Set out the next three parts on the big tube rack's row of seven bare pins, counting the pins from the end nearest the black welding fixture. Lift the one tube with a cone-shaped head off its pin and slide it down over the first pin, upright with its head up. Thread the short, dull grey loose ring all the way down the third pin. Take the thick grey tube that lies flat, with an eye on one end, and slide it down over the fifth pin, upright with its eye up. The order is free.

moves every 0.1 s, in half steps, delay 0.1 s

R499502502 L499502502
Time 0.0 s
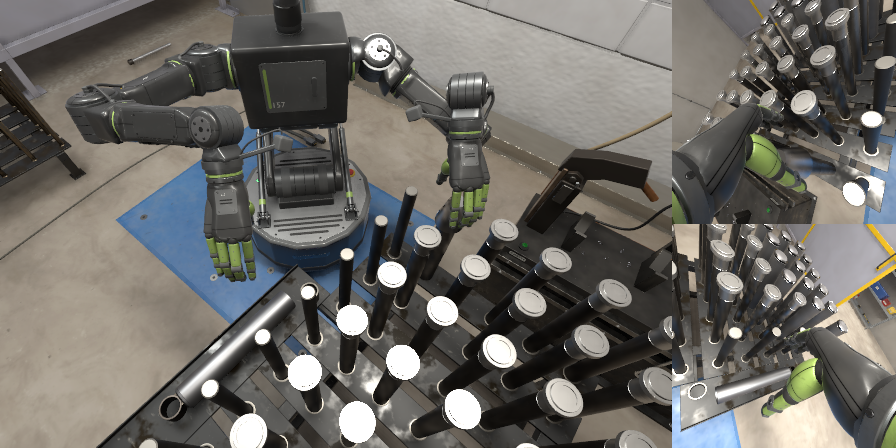C554 R457640339500600500510501401096t515488623i521606624m504606625r487607622l472604602e386610393 L558647370500600501490499599096t515512623i521394624m504394625r487393622l472396602e586658432

hold
R503504504502500496500
R511510508506500489500
R519516510510502482500e500500500
R526522514515504476500e497502501
R534524521519506469500e496508500 L499500502
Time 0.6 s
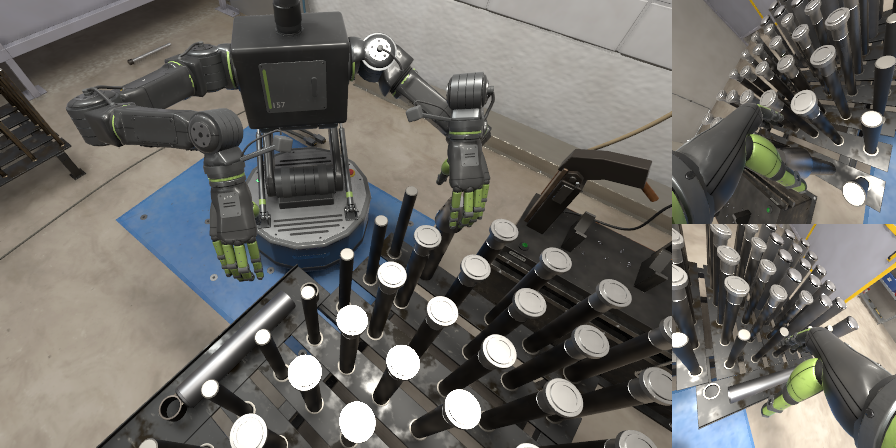C554 R461642340509599506509505401096t515488623i521606624m504606625r487607622l472604602e385611393 L558647370500600501490499599096t515512623i521394624m504394625r487393622l472396602e586658432

R543524526525508461500e496514498
R548520528531510455500e493512501
R551518532536514451500e494518499
R554510534542518448500e491522500
R555502532549522443500e491526500
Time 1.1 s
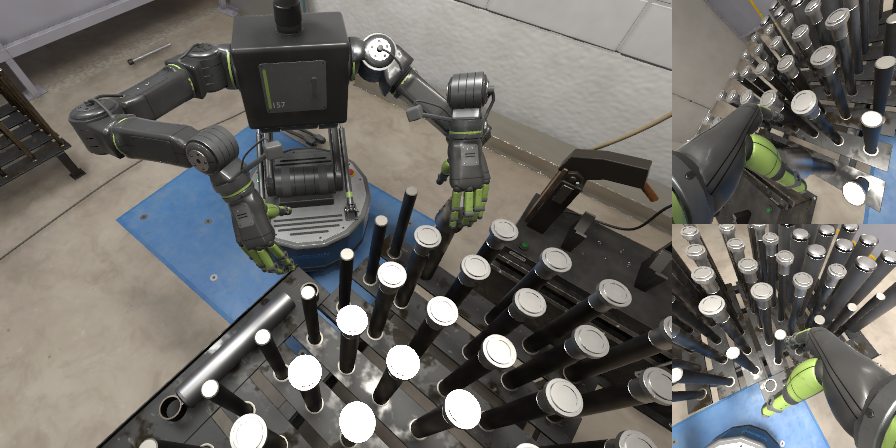C554 R476647348548583529506530405096t515488623i521606624m504606625r487607622l472604602e383616393 L558647370500600501490499599096t515512623i521394624m504394625r487393622l472396602e586658432

R555490528557528437500e490524501
R550480520565532435500e486526504
R542468511572536434500e486530504
R533458498580540432500e489532503
R521452482586542430500e486534504
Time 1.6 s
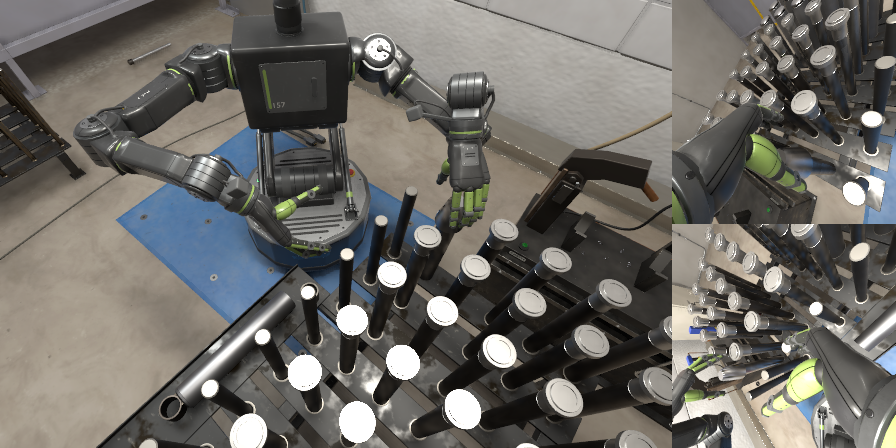C554 R492637353593508535516578440096t515488623i521606624m504606625r487607622l472604602e380627394 L558647370500600501490499599096t515512623i521394624m504394625r487393622l472396602e586658432

R506450464590544431500e485532508
R491448450596544432500e486534508
R476454439598540433500e489532508
R461460429599540431500e489524508
R450472425601538432500e488526509
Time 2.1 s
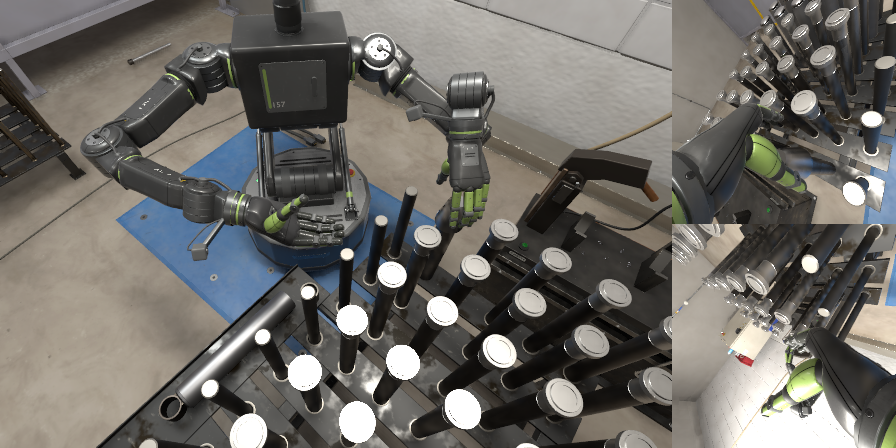C554 R488621336577443470560580503096t515488623i521606624m504606625r487607622l472604602e376637396 L558647370500600501490499599096t515512623i521394624m504394625r487393622l472396602e586658432

R443482428598534433500e491524509
R440496434598530433500e491520509
R439512440597526434500
R442528448593524437500
R445540459594522440500
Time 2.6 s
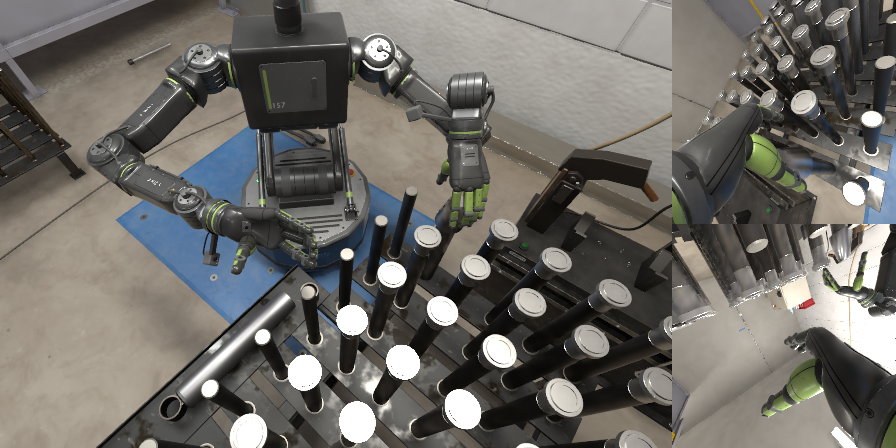C554 R472621317531464412595518526096t515488623i521606624m504606625r487607622l472604602e374643398 L558647370500600501490499599096t515512623i521394624m504394625r487393622l472396602e586658432

R453552474593518441500e493516510
R461562488591516445500e495520509
R468572501588514450500e493516510
R470574509586514455500e493514510
R471576516583514461500e493512510
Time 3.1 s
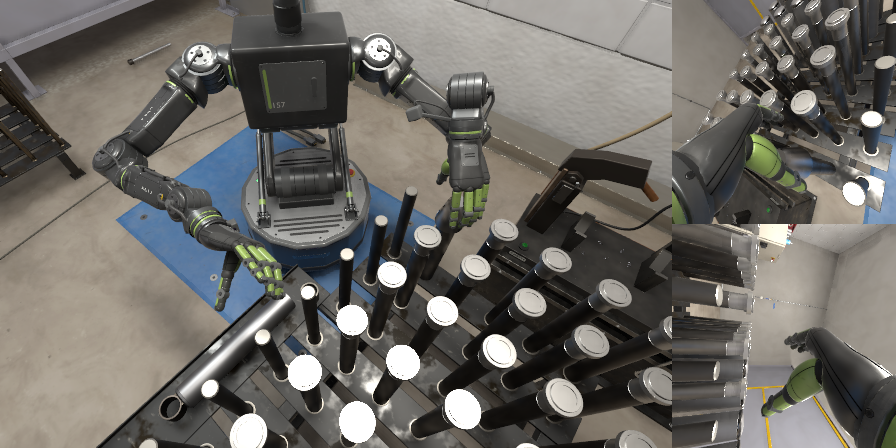C554 R460640312514536408589455496096t515488623i521606624m504606625r487607622l472604602e373650401 L558647370500600501490499599096t515512623i521394624m504394625r487393622l472396602e586658432

R470576522576514469500e490510510
R464578524572514476500e489510512
R454582523566514483500e488510514
R439586519561514492500e484510516
R422592517555512500500e484510516
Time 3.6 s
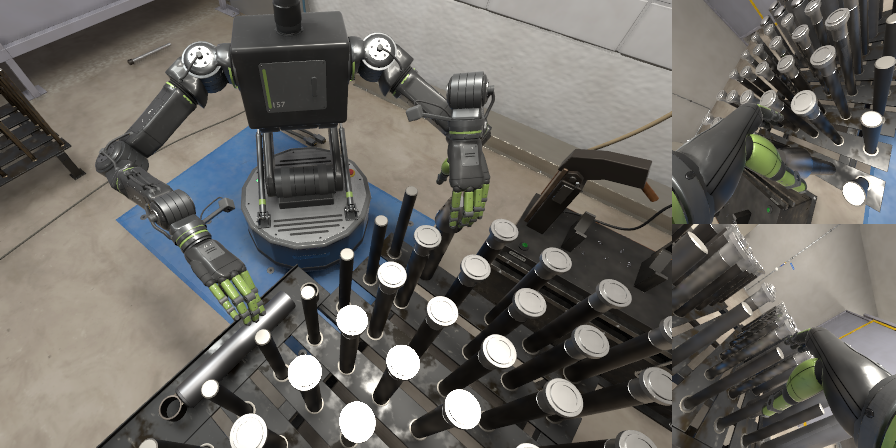C554 R448666320519586453572455448096t515488623i521606624m504606625r487607622l472604602e369656406 L558647370500600501490499599096t515512623i521394624m504394625r487393622l472396602e586658432

R406596513547510510500e481508519
R399590511539506517500e482502517
R401578510530504516500e484502516
R418562508521502516500e486498513
R434548508516500513500e491500509
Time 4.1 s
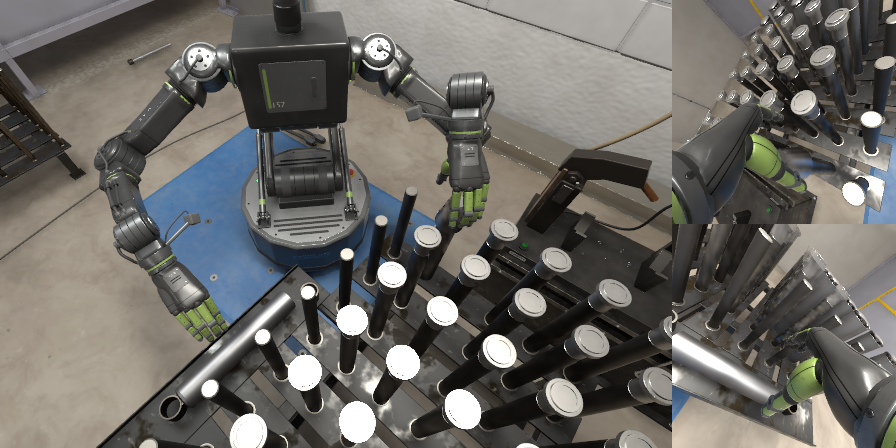C554 R424687325508598482572482433096t515488623i521606624m504606625r487607622l472604602e365658411 L558647370500600501490499599096t515512623i521394624m504394625r487393622l472396602e586658432

R454534509511500508500
R471522507506500506500
R485510503
hold
hold
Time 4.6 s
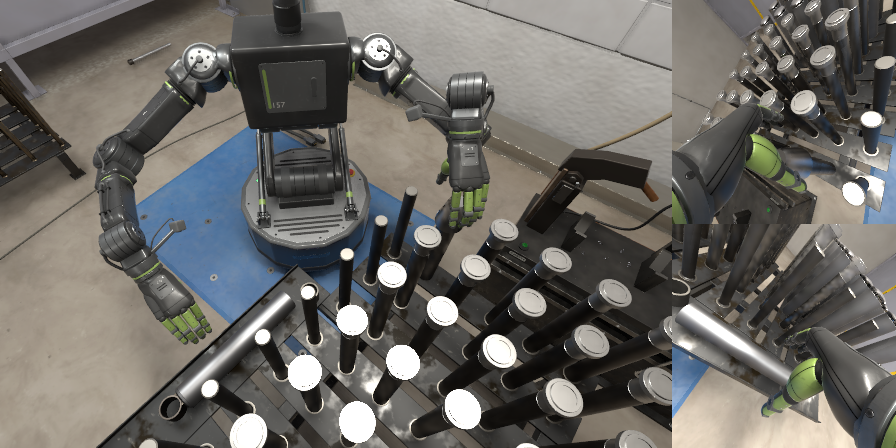C554 R415693326502599489573491432096t515488623i521606624m504606625r487607622l472604602e363659413 L558647370500600501490499599096t515512623i521394624m504394625r487393622l472396602e586658432

hold
R507514495t500510501i500490501m500489500r500489500l500492504
R518532487t500505501i500498501m500499500r500494500l500496502
R529552480t500517503i500491502m500494500r500493500l500495503
R536574472t500503501i500498500m500499500r500497500
R542592468t500514501i500491501m500494500l500497501
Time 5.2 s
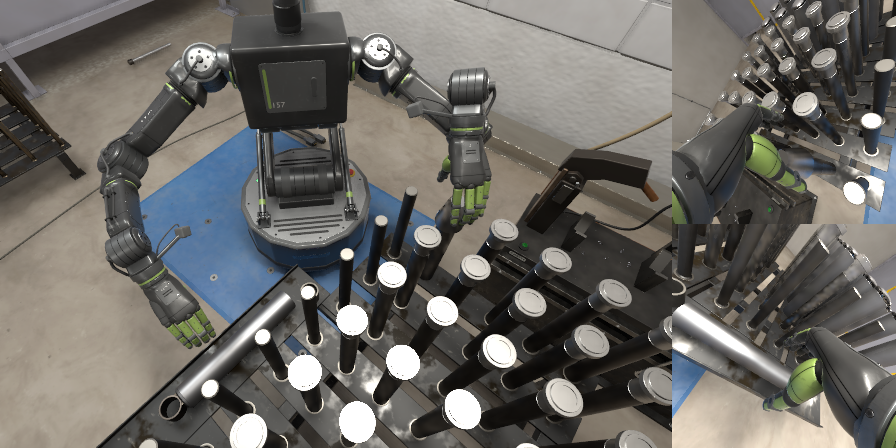C554 R418697323502599489573491432089t515497625i521601626m504602625r488599622l472599605e367661411 L558645370500600501490499599096t515512623i521394624m504394625r487393622l472396602e585657431

R544598465t501523500i500491500m500493500
R538600468t500496499i500508498m500497500
R529584472i500512497
R518578480
R509568487
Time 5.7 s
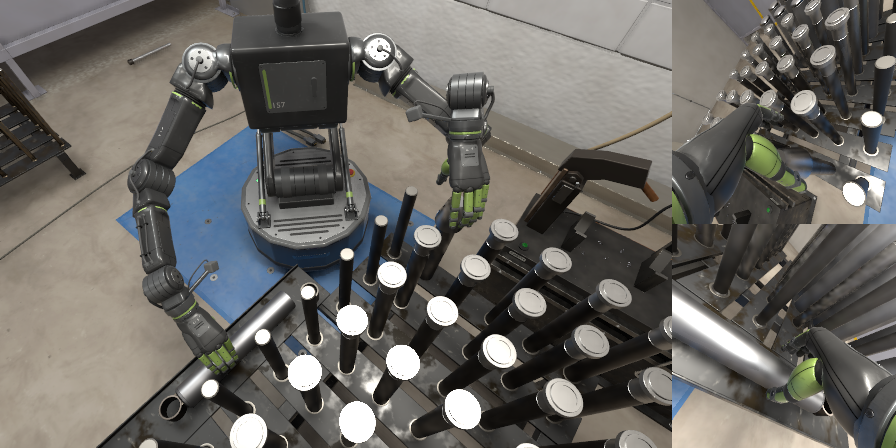C554 R429721315502599489573491432074t515504626i521593628m504595625r488596622l472596606e383670404 L558647370500600501490499599096t515512623i521394624m504394625r487393622l472396602e586658432

R502548492t500498499
R499536497
R498520499t500507501m500498500
R500508500500500500500t501520501i500497501m500494500
Rt500499500i500505498m500501500
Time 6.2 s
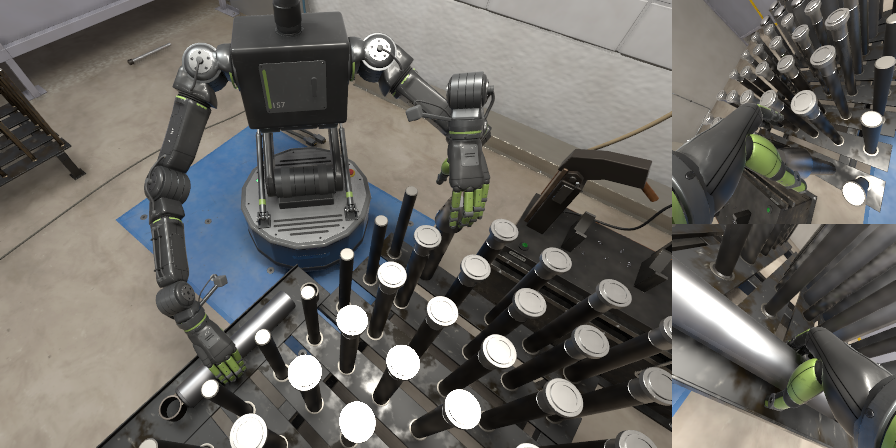C554 R430733313502599489573491432080t515500625i521595627m504595625r488596622l472596606e390673403 L558647370500600501490499599096t515512623i521394624m504394625r487393622l472396602e586658432

Rt500498499m500497500r500495500l501495502
Rt499496499i501503498m500495500l501486503
Rt500500499i500498499m500495500r500495500
Rt500502500i500496500m500495500r500495500l500491501
Rt500503500i500495500m500495500r500495500l500494500
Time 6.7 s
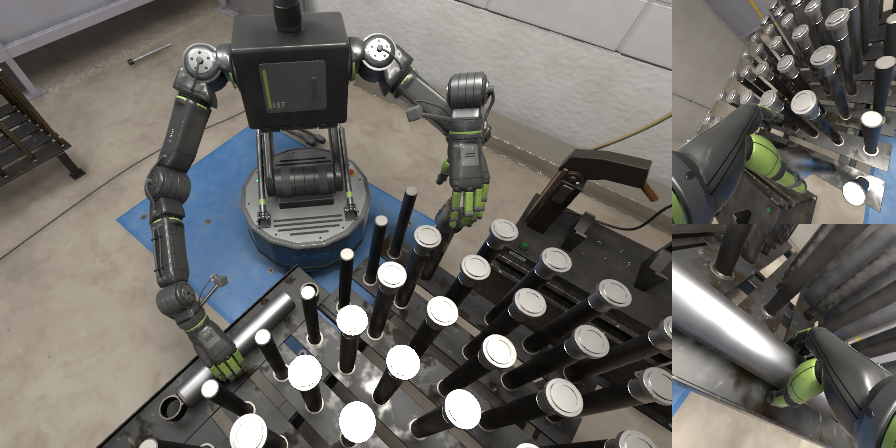C554 R430733313502599489573491432072t515505625i521597626m504588625r488591622l473584609e391673403 L558647370500600501490499599096t515512623i521394624m504394625r487393622l472396602e586658432

Rt500504500i500495500m500495500r500495500l500494500
Ri500496500m500495500r500495500l500499500
Rt500503500i500496500m500495500r500495500
Rt500504500i500495500m500495500r500495500
Rt500504500m500495500r500495500
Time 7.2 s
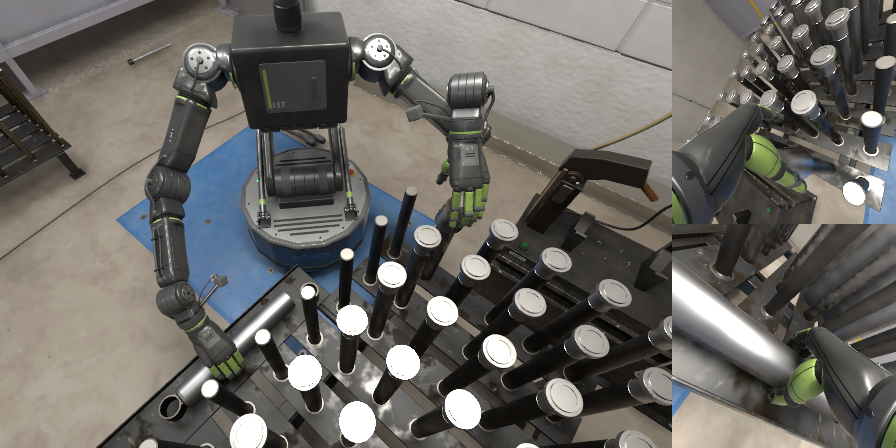C554 R430733313502599489573491432059t515510625i521589625m504580626r488583622l472581609e391673403 L558647370500600501490499599096t515512623i521394624m504394625r487393622l472396602e586658432

Rt500504500i500495500m500495500r500495500
Rt500504500i500495500m500500499r500495500
Rt500499500i500495500r500501500
Ri500495500r500501500
Ri500495500
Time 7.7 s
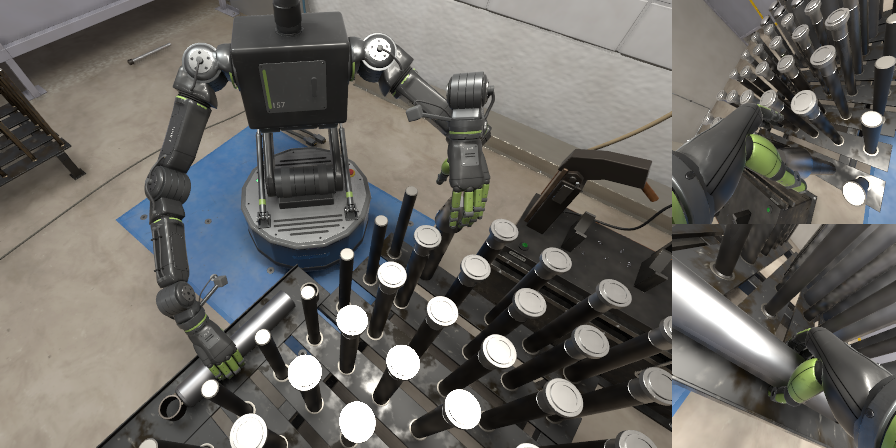C554 R430733313502599489573491432053t515512625i521582625m504578625r488579622l473581609e391673403 L558647370500600501490499599096t515512623i521394624m504394625r487393622l472396602e586658432

Ri500495500
Ri500495500m500500501
Rt500501500i500499500l500499500
Rt501514499i500494499m500497500r500498500l500498500
Rt502527495i500487497m500494498r500497499l500497500
R498502499t502534492i500483496m500492498r500495499l500496501
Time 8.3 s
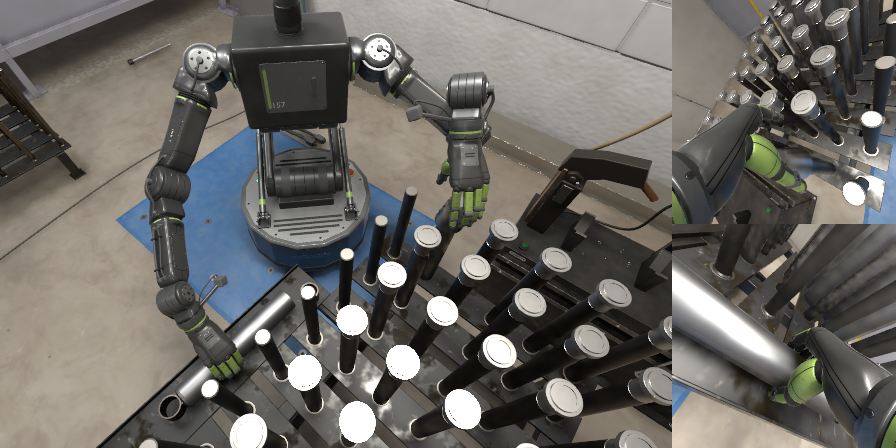C554 R430733313502599489573491432048t515513625i521576625m504578625r488579622l473580609e391673403 L558647370500600501490499599096t515512623i521394624m504394625r487393622l472396602e586658432

Rt502532492
Rt502533491i499480496m500490498
Rl500497500
Rl500498500
R500492496497500501500i500481496
R499476490492498502500
R496452482483496507500
R497422471473492508500
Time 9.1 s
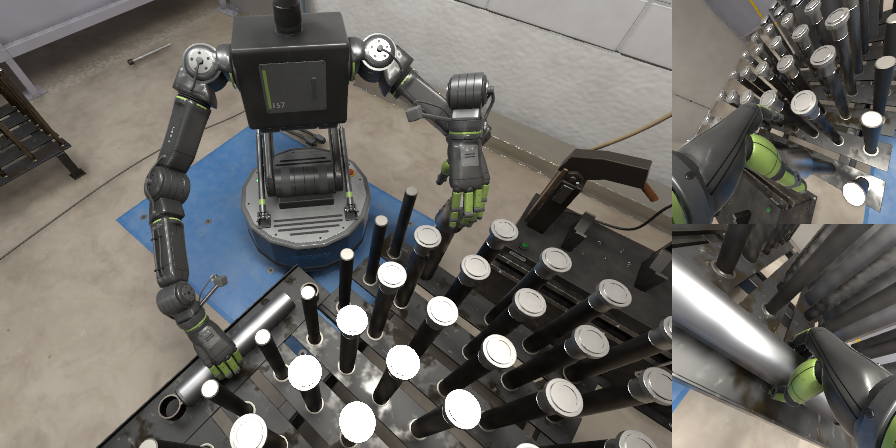C554 R429733313500599487574491433046t516515624i521575625m504576625r487578621l472580609e390673403 L558647370500600501490499599096t515512623i521394624m504394625r487393622l472396602e586658432

R499404472469488511500e463470496
R500408475467488514500t499533492r500496500l501498500e467472498
R502422480467488514500e472478501
R502432483466488513500e474482502
R502436488466488513500t498534491r501496499e475486505
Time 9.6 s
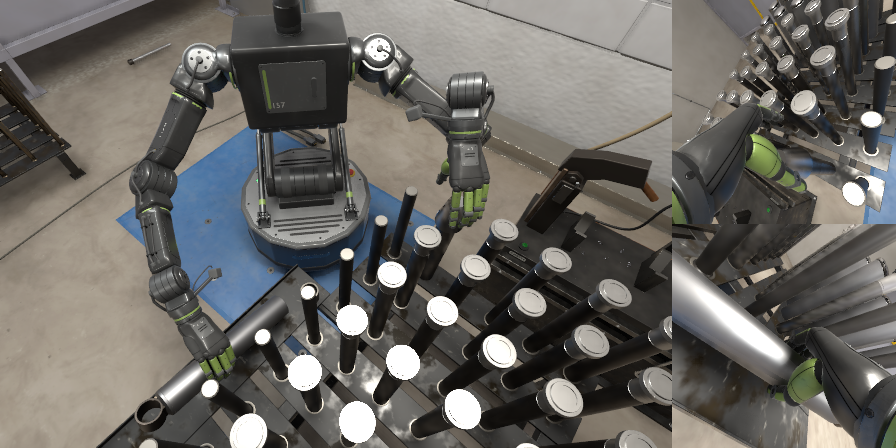C554 R428713305492592461582483445046t517514624i521575625m504576625r487578622l473579609e382669404 L558647370500600501490499599096t515512623i521394624m504394625r487393622l472396602e586658432

R504440493467488514500e477488505
R505446498467488514500e477490508
R504450500466488513500e479494509
R505454503466488513500e480496512
R506458506467488514500
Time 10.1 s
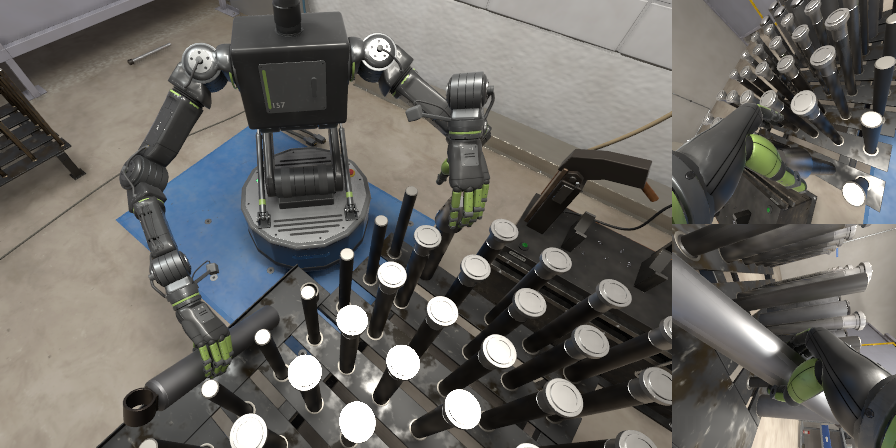C554 R429698301487573433590480461046t517514624i521575625m504576625r488577621l473579609e376668407 L558647370500600501490499599096t515512623i521394624m504394625r487393622l472396602e586658432

R506462510467488514500t497534491m500492498
R505464512467488514500
R507470517468488512500
R507476520466488513500t495534491
R509484525467488514500
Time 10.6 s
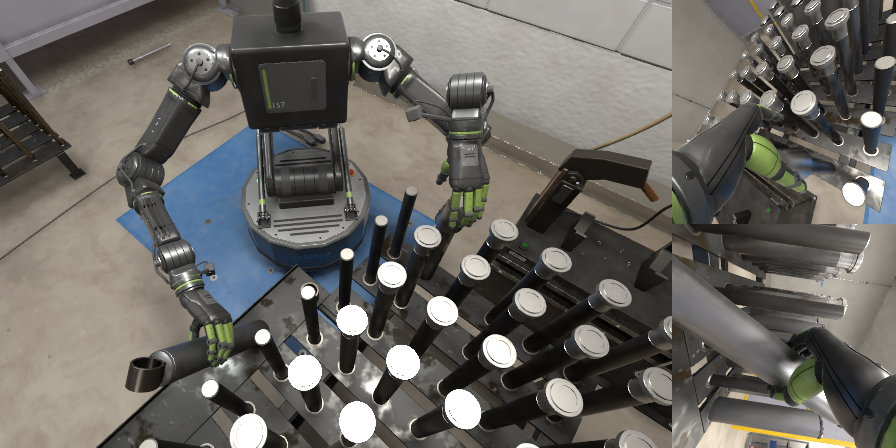C554 R431689303488547412596482477046t518514624i522575625m504576625r488577621l474579609e372670412 L558647370500600501490499599096t515512623i521394624m504394625r487393622l472396602e586658432

R514488533467488514500
R521490541467488514500
R527494551467488514500
R529496555468488512500
R528500554468488512500
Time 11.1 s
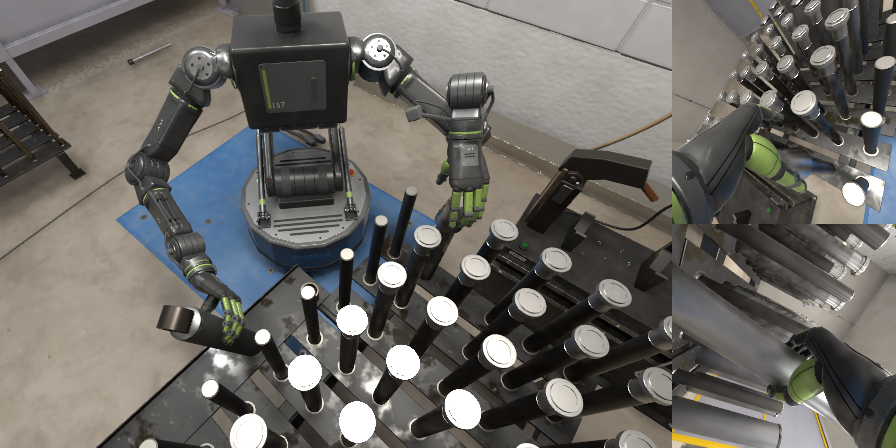C554 R435686312494516401599491492046t518514624i522575625m504575625r488577621l474580609e371679422 L558647370500600501490499599096t515512623i521394624m504394625r487393622l472396602e586658432

R523500546474490511500
R518496535479492509500t494534491m501492498r500497500
R510490519488496505500
R504482505495498502500
R502476496
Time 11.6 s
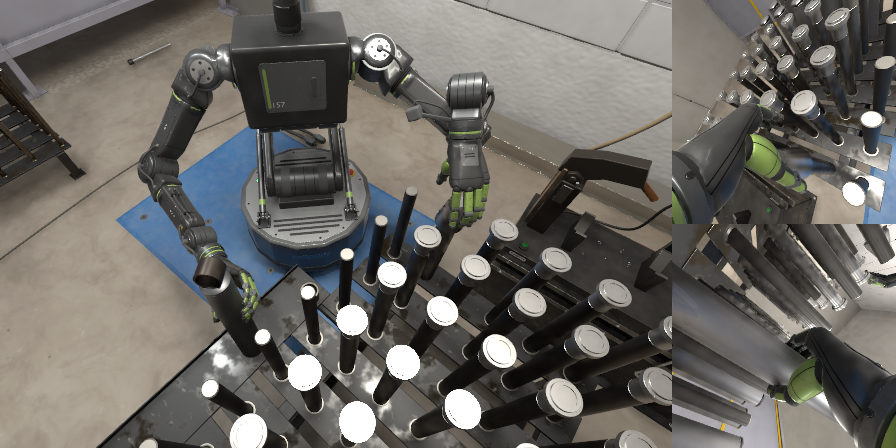C554 R441684323502494400600500502045t517515624i522575625m505575625r488576621l474580609e372686431 L558647370500600501490499599096t515512623i521394624m504394625r487393622l472396602e586658432

R501476494t495531492i498480495r500497500l499497500
R499480493t500525493i499482496m499495499r499496500l499494501
R501474494
R500474496i499485497r500496499l499494501
R500474496
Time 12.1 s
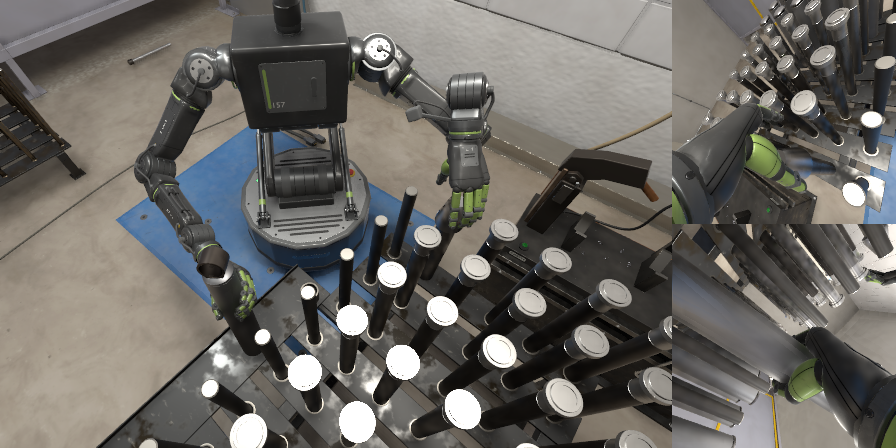C554 R442679321502493400600500502025t515526622i522569624m504565623r488571621l474579609e371684428 L558647370500600501490499599096t515512623i521394624m504394625r487393622l472396602e586658432

R500466496r500497500l499496500
R501456498
R502436496504500500500
R506418494r500497500l499495500
R508402489502500501500
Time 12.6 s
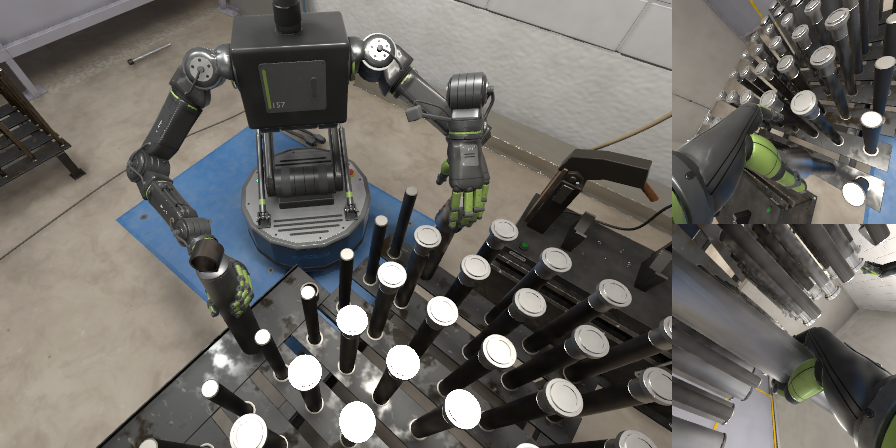C554 R442669320502493400600500502025t516526622i521569624m504564623r488568621l474578609e369679424 L558647370500600501490499599096t515512623i521394624m504394625r487393622l472396602e586658432

R511394488e491438450
R510386485r500497499l499495500e494432449
R512386486e495422447
R510384485502500501500e496416448
R510386485e501414453
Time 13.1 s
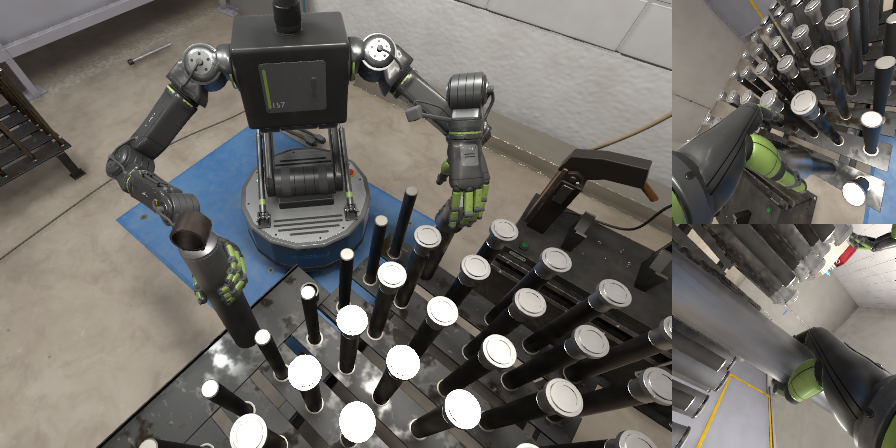C554 R445639315502494400600501502025t516526622i521569624m504564623r488564620l474576608e367660410 L558647370500600501490499599096t515512623i521394624m504394625r487393622l472396602e586658432

R510384485502500501500e506412455
R511384488e510414460
R511384488501500503500e516416463
R511384488e521414466
R518386483t497521494i500485497l498495501e532416465
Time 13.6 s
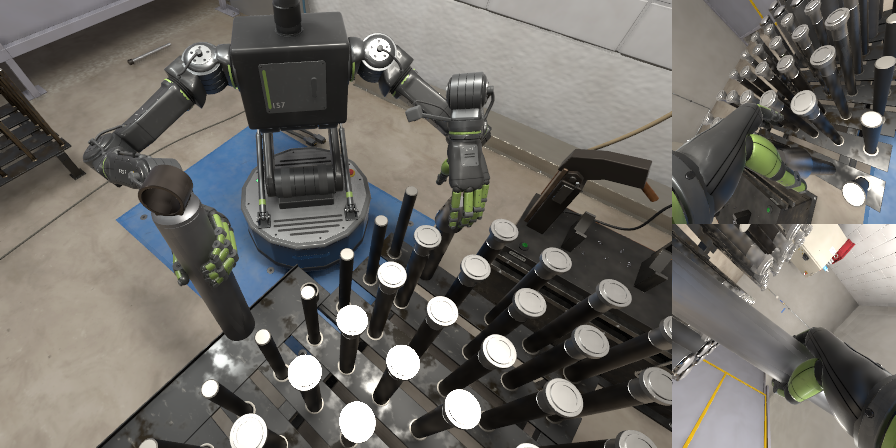C554 R447613311502494400600503502025t516526622i521569624m504564623r488564620l474576608e369645402 L558647370500600501490499599096t515512623i521394624m504394625r487393622l472396602e586658432

R528390474e548418462
R541412463e562430461 Le499492493
R554442452e577444462
R557468454e574454469
R546486466e559470480
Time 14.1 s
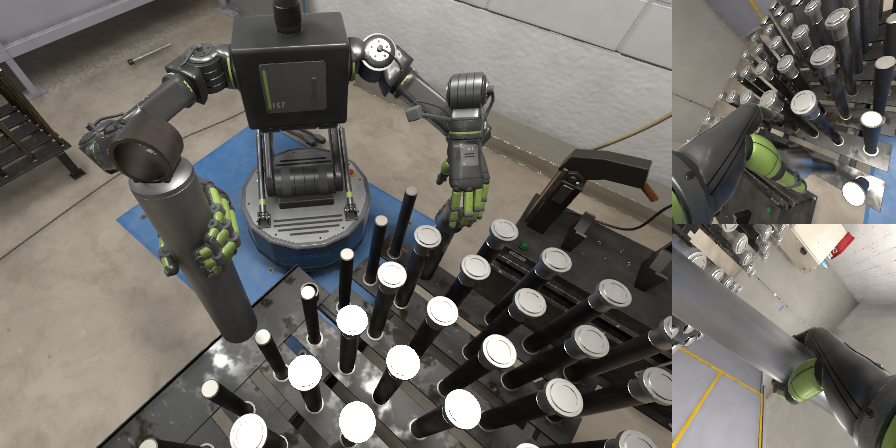C554 R456590301502494400600504502026t516525622i521568624m504564623r488563620l473576609e383628392 L558647370500600501490499599096t515512623i521394624m504394625r487393622l472396602e586658432

R524492481500500500500e538482489
R507496495e518488496
Re507486499
hold
hold
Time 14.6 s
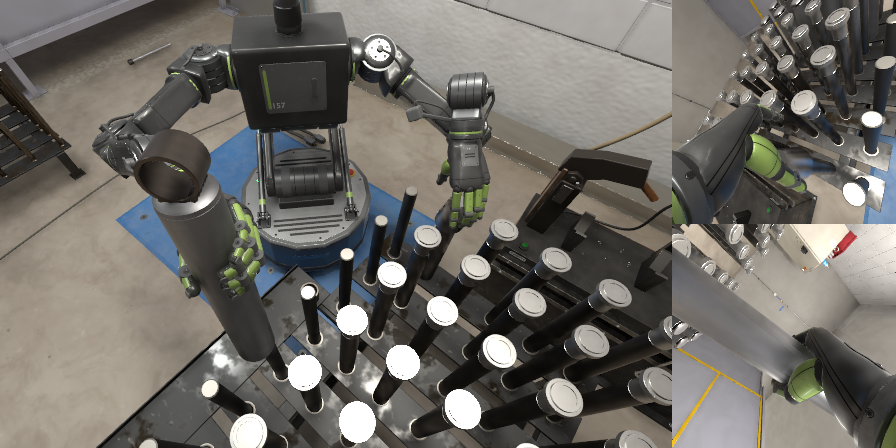C554 R463589295502493400600504502026t516525622i521568624m504564623r488563620l473576609e391625389 L558647370500600501490499599096t515512623i521394624m504394625r487393622l472396602e586658432

hold
hold
R499494506
R498494508
hold
hold
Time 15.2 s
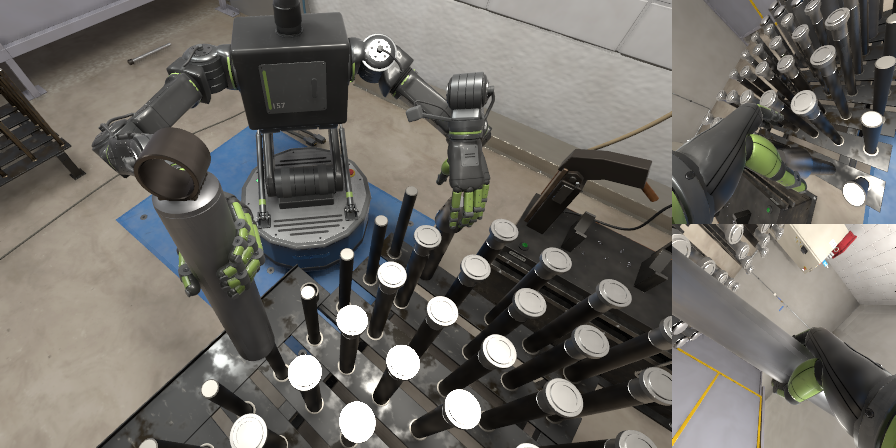C554 R463588295502493400600504502026t516525622i521568624m504564623r488563620l473576609e391625389 L558647370500600501490499599096t515512623i521394624m504394625r487393622l472396602e586658432

R500496504
hold
R500506504504500500500
R500520504509500500500t497521495i499487498l500495500
R497534505513500500500
R495540504515500501500
R495538504515500501500
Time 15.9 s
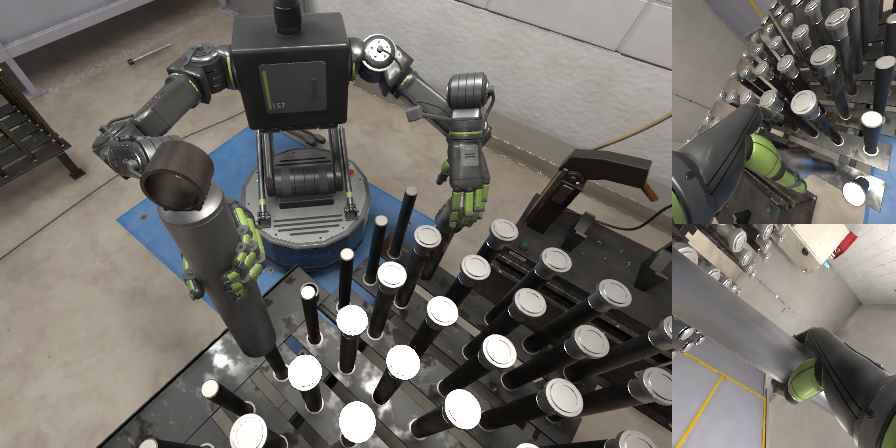C554 R463593296502498400600504502026t516525622i521569624m504564623r488563620l474576609e390627389 L558647370500600501490499599096t515512623i521394624m504394625r487393622l472396602e586658432

R498532504513500500500
R500528504510500499500
R500534504
R500540504
R498544504
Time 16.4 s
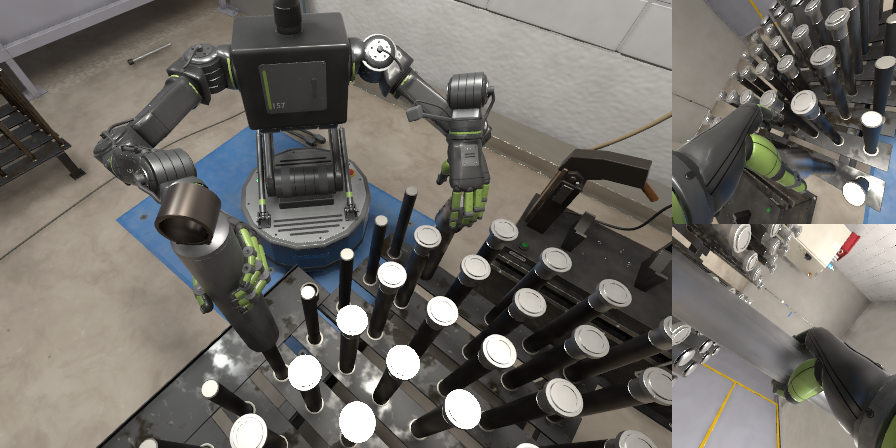C554 R463604296502506400600504503027t516525623i521569624m504564623r488563620l474576609e388631390 L558647370500600501490499599096t515512623i521394624m504394625r487393622l472396602e586658432

R498556504
R498570504
R501584503
R499592502
R498598504
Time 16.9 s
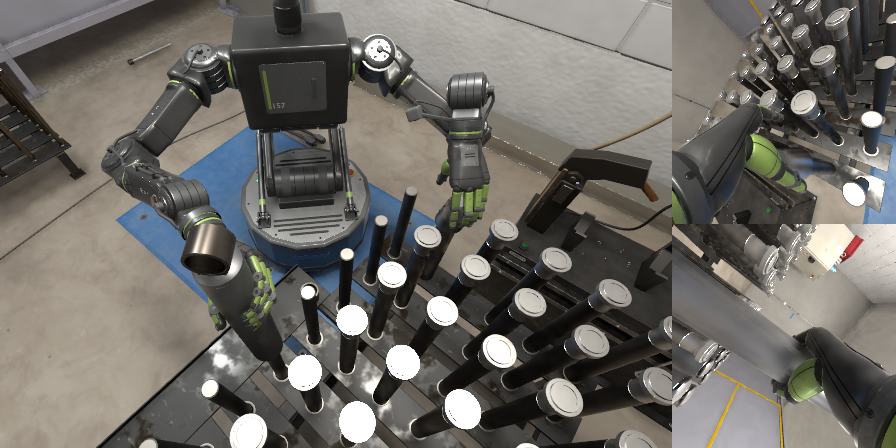C554 R463622296502506400600504502027t516525623i521569624m504564623r488563620l474576609e386642392 L558647370500600501490499599096t515512623i521394624m504394625r487393622l472396602e586658432

R498596504502500501500
R501598503
R501598503
R501596503
R503596504
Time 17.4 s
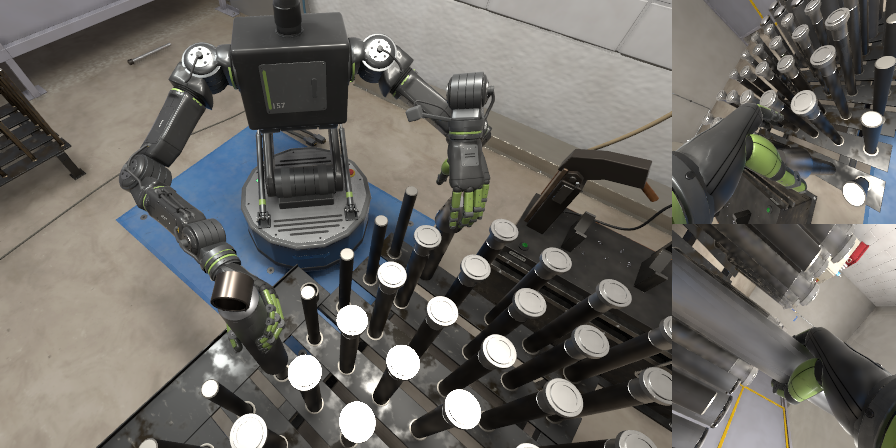C554 R462650296502506400600505502027t516525623i521569624m504564623r488563620l474576609e386658396 L558647370500600501490499599096t515512623i521394624m504394625r487393622l472396602e586658432

R503592504
R501586503
R499570502
R501550503
R500534504
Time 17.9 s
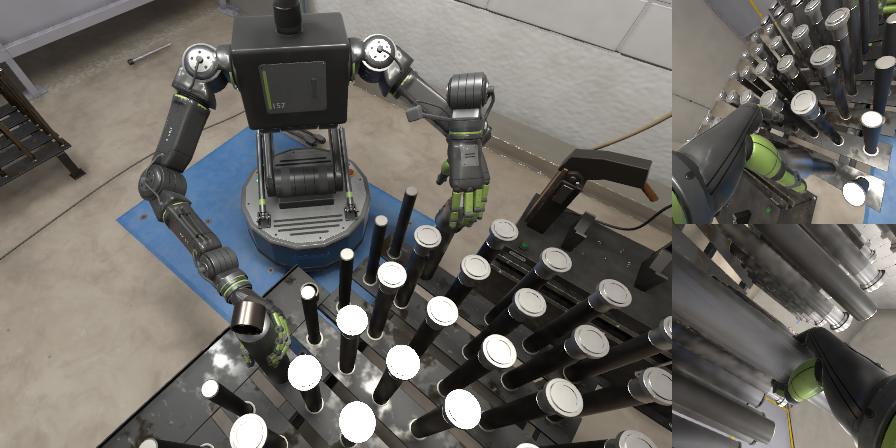C554 R462675296502506400600505502027t516525623i521569624m504564623r488563620l474576609e390670401 L558647370500600501490499599096t515512623i521394624m504394625r487393622l472396602e586658432

R501526503
R501516503
hold
R499500502
hold
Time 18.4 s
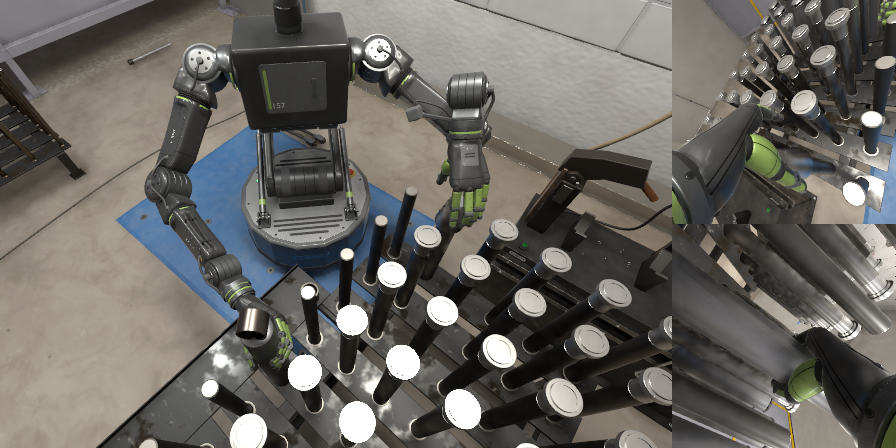C554 R463682296502506400600505503027t516525623i521569624m504564623r488563620l474576609e391673403 L558647370500600501490499599096t515512623i521394624m504394625r487393622l472396602e586658432

Lt500498501i500502501m500502500r500502500l500502501
R499502502 L503488504499500502500t500489501i500512501m500512500r500512500l500509505e505480496
R499508502500500500500t497519496i500487497l499496500 L507472508499500506500t500489501m500512500r500512500l500508504e517462502
Rt499509499i500494499l500498500 L524470518497498514500t500494500i500505500m500505500r500510500l500507503e533460527
Rt501500500i500501500l501500500 L544484528496496525500t500498500i500500499m500501500r500504500e549472565
Rt501498500i500503500m500503500r500503500l501502500 L557498538494496533500t500492501i500504500m500503500e553478595
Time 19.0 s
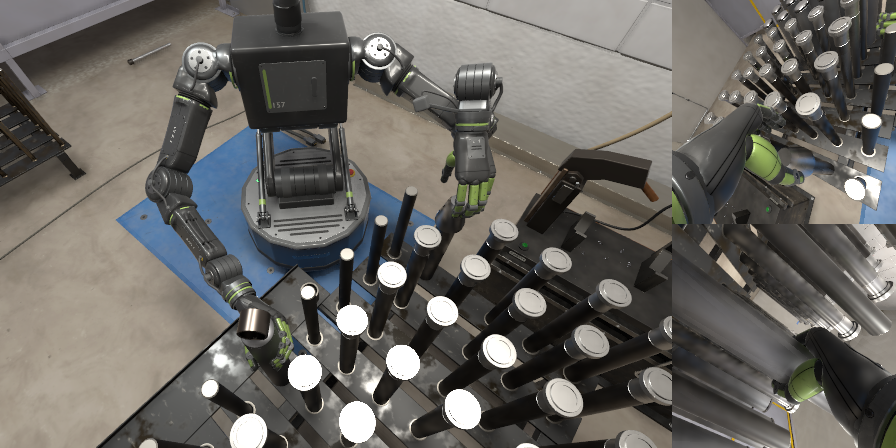C554 R463682296502505400600504503028t515524623i521569624m504564623r488563620l473577609e392673402 L562642373492600499489500599082t515501624i521405625m504404625r488406622l473407608e593652440

Rt501497500i500504500m500505500r500505500l500504500 L560506540493496537500t500497500i500501500m500501500e550480614
Rt500487501i500513501m500516502r500519501l500512500 L560508540493496537500t500491500i500504501m500502500e534488605
Rt500477501i500521501m500521503r500519502l500515498 L559510539493496537500t500502499i500500501
Rt500483501i500522500m500518502r500516502l500512498 L550524534493496537500t500503500i500501500m500502500
Rt500492500i500508500m500511500r500512500 L543542526494496536500i500499499m500501500
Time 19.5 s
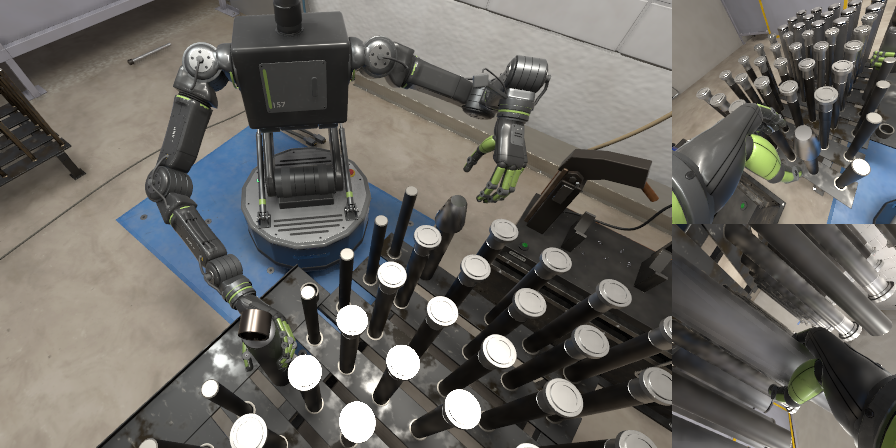C554 R463682296502506400600505503057t515510624i521584625m504580625r488580622l473590608e392673402 L575643381462592494485501599072t515494624i521409626m504407625r488407622l473409609e600653463

Ri500499500l500504499 L530568512495496534500
R498502499t500501500 L513592498494496531500i500499500
Rm500501500 L496604486496498525500
Rl500500499 L486598479497498519500
Rl500499500 L485580481500498513500
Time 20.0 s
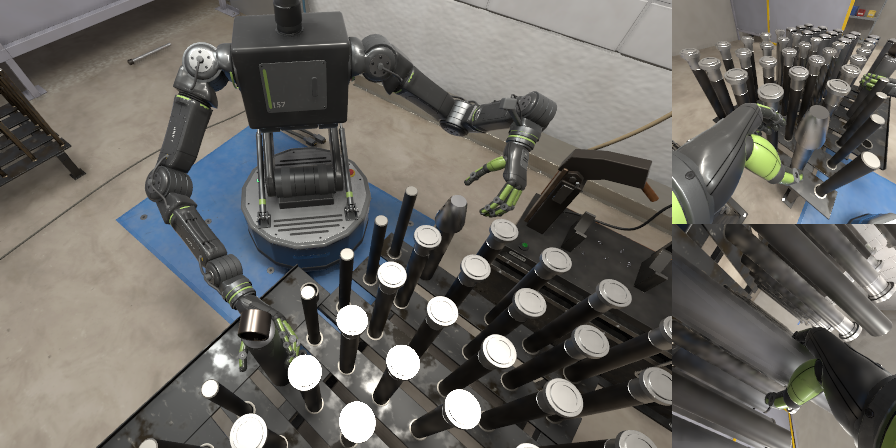C554 R463683296502506400600505503074t515502624i521592625m504591625r488592622l473597606e392673402 L581661383436576487482501598076t515499625i521407625m504407625r488407622l473409609e590675469

R497502501t500498500i500502500m500502500r500502500l499501499 L489556487500498509500
R497502514t500495500i500505500m500505500r500505500l499504498 L493530492
R496502532i500504500m500505500 L496512498499500502500
R492502557498496499500l499505497
R489500578498492499500
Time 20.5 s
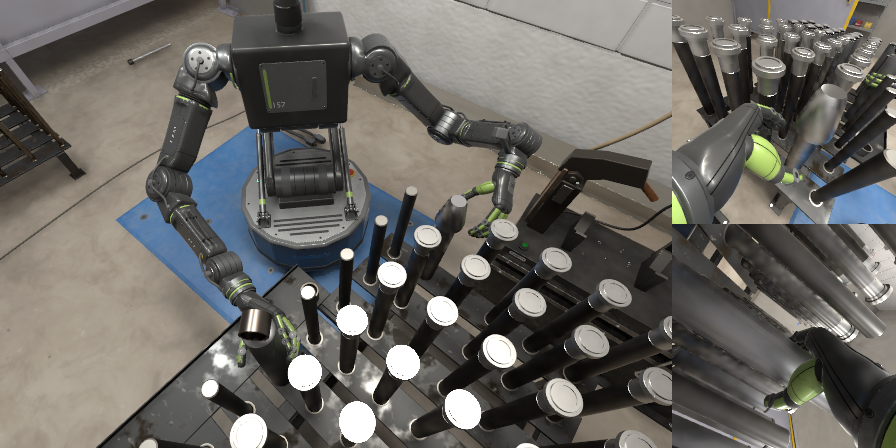C554 R462683299502506400600505502082t515498624i521596625m504595625r488596622l473595607e390675405 L578674379431571486481500598076t515499625i521407626m504407625r488407622l473409609e584682470

R486502588500490500500l499503499
R485502590500488500500
R489502574500490500500l500501499
R492502553500494500500
R495502529
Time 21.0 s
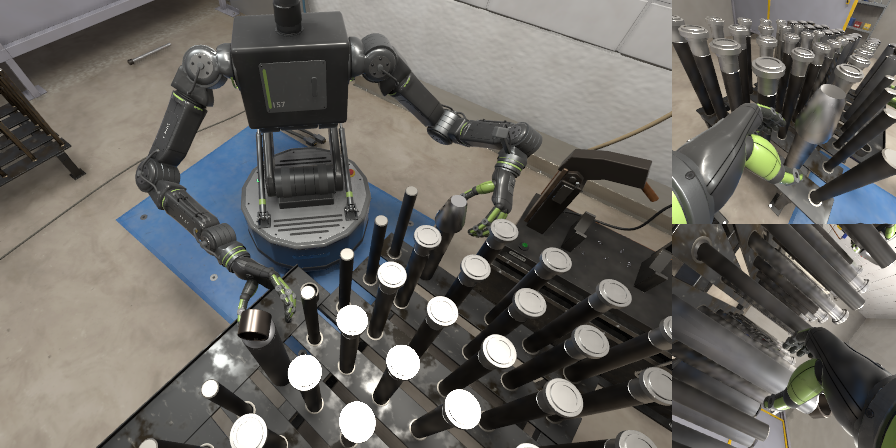C554 R460683321511506401599505511084t515497624i521596625m504596625r488597622l472597606e377680418 L578674380430570486481500598076t515499625i521407626m504407625r488407622l473409609e584682470

R497502510499498497500l500499501
hold
hold
R495520504506502501500t500502500i500498500m500498500r500498500 L485524490
R490520510513504500500t500505500 L470528479
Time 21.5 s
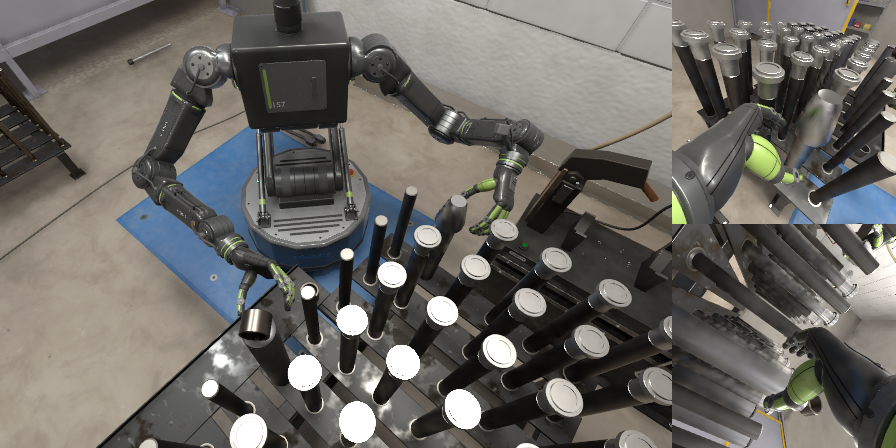C554 R459681325513506401599504513084t515497624i521596625m504596625r488597622l472596607e374680420 L578672380431571486481500598076t515499625i521407626m504407625r488407622l473409609e585681469

R484520516522506498500t500501500i500499500m500499500 L457528474
R481504519527508496500e489496508 L452508476
R476506523531510497500e487496507 L455506482
R475506525533512498500e486490501 L463504489t500496500i500504500m500505500r500505500l500505501
R473520524533512498500 L480516496l500505501
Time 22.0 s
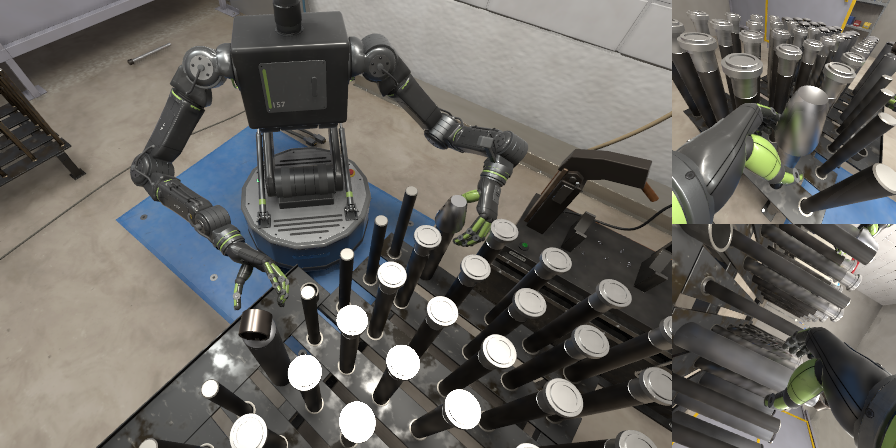C554 R455682330507526404600500507080t515499624i521594625m504595625r488595622l473596607e372680422 L568674374430570486481500598076t515499625i521407626m504407625r488407622l473409609e582684466

R474522522533512498500 Lt500496500i500504500m500505500r500505500l499503500
R476522523536510497500 Lt500496500i500504500m500505500r500505500l499498499
R476522523534510496500 Lt500496500i500504500m500505500r500505500l499497498
R474520522533512498500 L498518499t500496500i500504500m500505500r500505500l499497498
R473522524535512498500 Lt500496500i500504500m500505500r500505500l499492498
